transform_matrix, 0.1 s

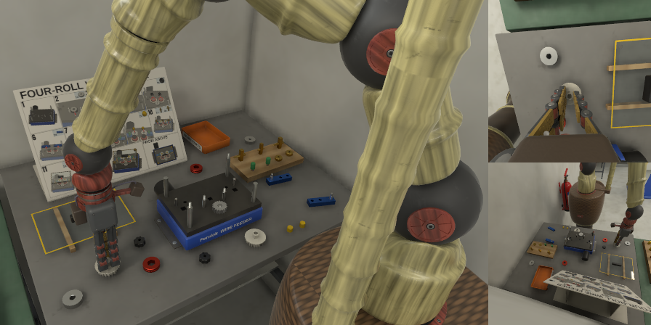R 434 390 46, 0 0 -100, 100 9 0, 15. Base. Camera -198 441 726, 71 -42 -57, -46 -88 8
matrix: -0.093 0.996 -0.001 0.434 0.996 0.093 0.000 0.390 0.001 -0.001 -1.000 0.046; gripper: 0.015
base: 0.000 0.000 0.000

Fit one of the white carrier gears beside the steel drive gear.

matrix: -0.065 0.998 0.001 0.435 0.998 0.065 0.001 0.375 0.001 0.001 -1.000 0.075; gripper: 0.008
